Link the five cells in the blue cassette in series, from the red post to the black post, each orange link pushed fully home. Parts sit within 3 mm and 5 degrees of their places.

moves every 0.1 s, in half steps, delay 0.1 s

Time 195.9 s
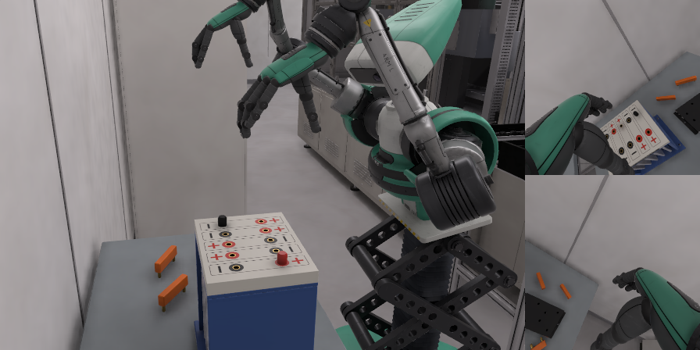C520 R477532517500600500401500484096t515488623i521606624m504606625r487607622l472604602e521537585 L508548428500600500599500516096t515512623i521394624m504394625r487393622l472396602e574568409

hold
R503490500e506490502 L502490501
R506474502e517464508 L504474501e505478504
R509454502500500503500e525442510 L507456501500500503500e506462505
R509444502e528434507 L509446502e504454508
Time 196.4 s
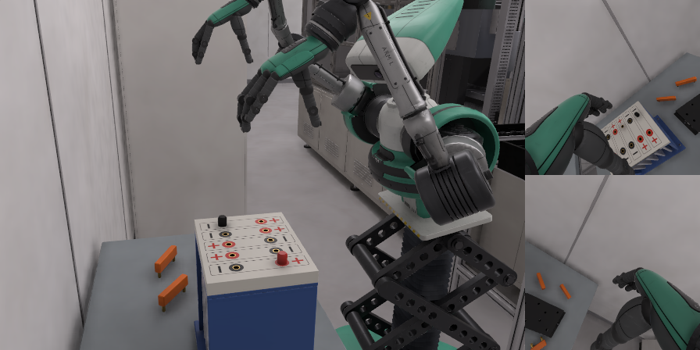C520 R478527517499600500401499484096t515488623i521606624m504606625r487607622l472604602e524530586 L508543428499600500599501516096t515512623i521394624m504394625r487393622l472396602e575564410

R504448501e524438502 L504448501e498454512
R496458499e522444502 L497456500e498456512
R491472498498500499500e515454504 L493472499500500497500e504464508
R490488500500500497500e508470506 L491488498e507478503
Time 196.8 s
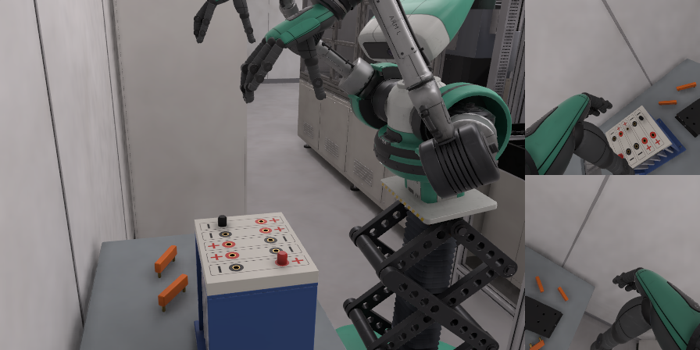C520 R478517517499600500401499484096t515488623i521606624m504606625r487607622l472604602e529517586 L509533428500600501599500516096t515512623i521394624m504394625r487393622l472396602e575555412

R494500501e502488504 L494498501
hold
L500500500
hold
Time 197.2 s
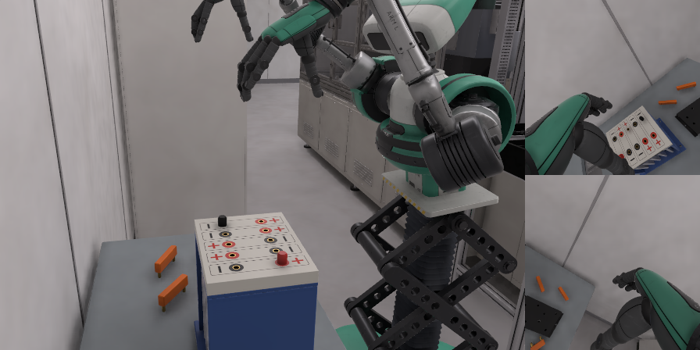C520 R477518517500600500401500484096t515488623i521606624m504606625r487607622l472604602e529516587 L508533428500600500599500516096t515512623i521394624m504394625r487393622l472396602e575554412

hold
B500496500
B500485500
R499498504 L499498504 B500470500
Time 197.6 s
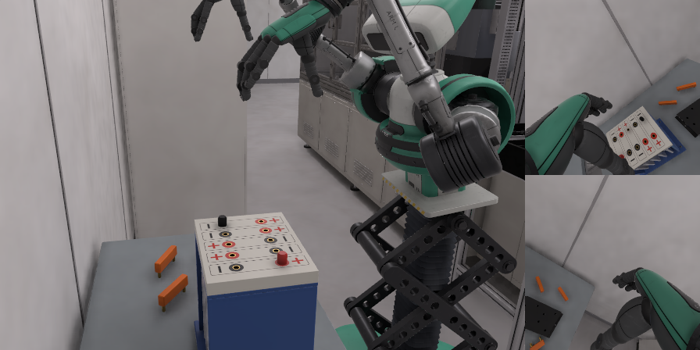C520 R478517518500600501401500484096t515488623i521606624m504606625r487607622l472604602e529516590 L508534429500600501599500516096t515512623i521394624m504394625r487393622l472396602e575554415

B500458500
B500450499
B500446499
B500447500
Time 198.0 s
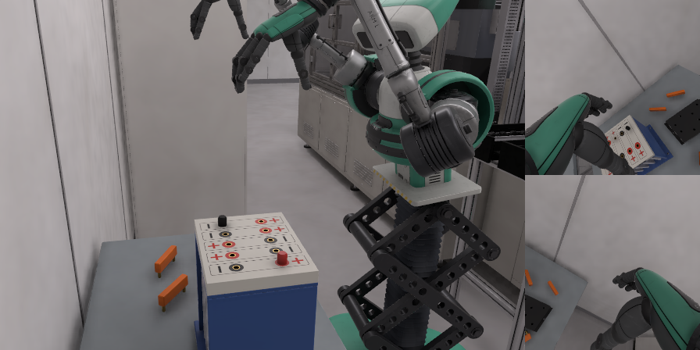C520 R473517544500600500401500484096t515488623i521606624m504606625r487607622l472604602e526516610 L503533455500600500599500516096t515512623i521394624m504394625r487393622l472396602e571554435

B500453500
B500464499
B500477499
hold
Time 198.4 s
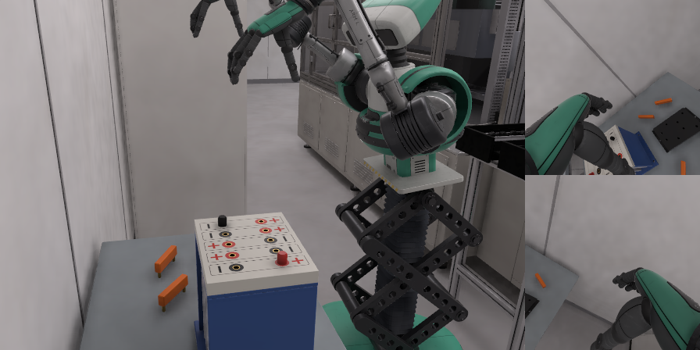C520 R471517558500600500401500484096t515488623i521606624m504606625r487607622l472604602e523516625 L501533469500600500599500516096t515512623i521394624m504394625r487393622l472396602e569554450

hold
hold
hold
hold
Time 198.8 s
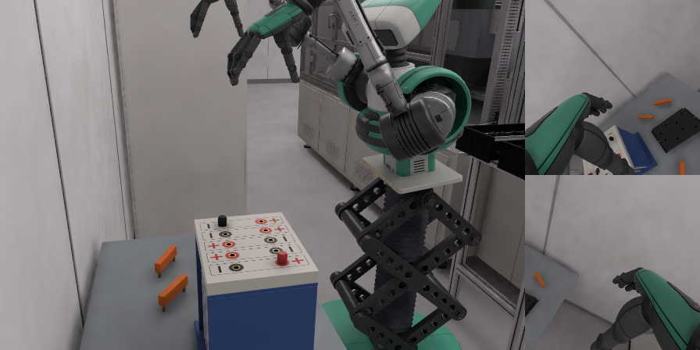C520 R471517556500600500401500484096t515488623i521606624m504606625r487607622l472604602e523516626 L501533467500600501599500516096t515512623i521394624m504394625r487393622l472396602e569554451

hold
hold
hold
hold
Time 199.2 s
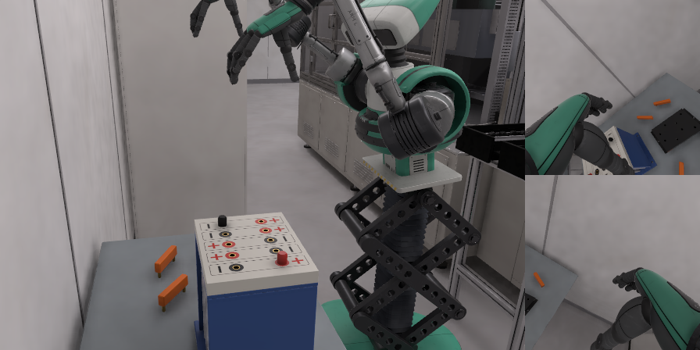C520 R471517556500600500401500484096t515488623i521606624m504606625r487607622l472604602e523516626 L501533467500600500599500516096t515512623i521394624m504394625r487393622l472396602e569554451

hold
hold
Li499500500m500510500r500504501
Li497500500m500534493r500524499l501512505
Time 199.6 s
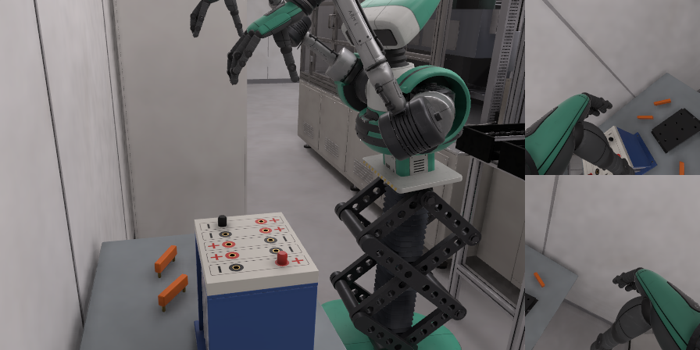C520 R471517556500600500401500484096t515488623i521606624m504606625r487607622l472604602e523516626 L501533467500600500599500516096t515512623i521394624m504395625r487394622l472396602e569554451

Li495500500m501555471r501558481l504543504
Li495500500m502550457r502561455l507563481
Lm502529460r503540449l506551455
Lm501509478l503524457
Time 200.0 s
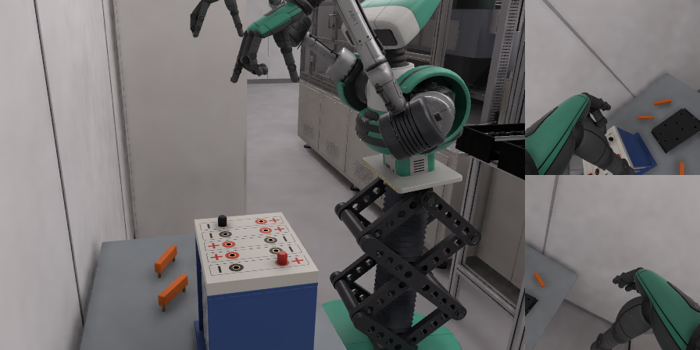C520 R471517556500600500401500484096t515488623i521606624m504606625r487607622l472604602e523516626 L501533467500600500599500516072t515512623i515395624m506456582r490460576l479462576e569554451

Lm501502492l500502476
Lm500500495l500500494
Lm500500496r500500496l501500496
hold
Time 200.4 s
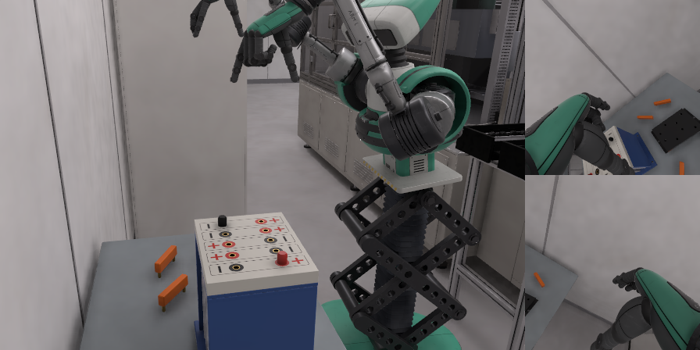C520 R471517556500600500401500484096t515488623i521606624m504606625r487607622l472604602e523516626 L501533467500600500599500516072t515512623i515395624m506456575r490460568l479462561e569554451

Lr500500498
Lr500500499
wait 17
L506530512t500496501i500509502e528508487
L510562526t500491502i500515502e558512475
